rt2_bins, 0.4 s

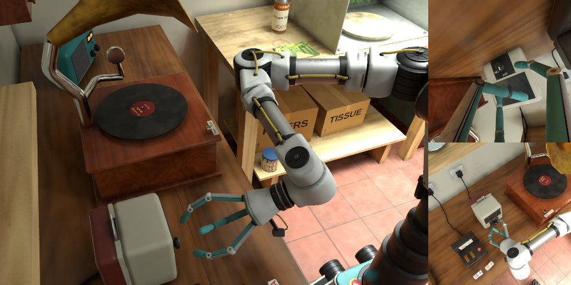R 645 -131 67, 83 -23 -51, 56 47 69, 79, tips 0 53 154, 37 22 200, -37 21 200. Camera 782 322 794, -27 -68 -68, -93 37 0

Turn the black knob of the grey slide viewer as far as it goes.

0 128 128 128 128 129 129 139 128 128 128 128 128 128 128 128 128
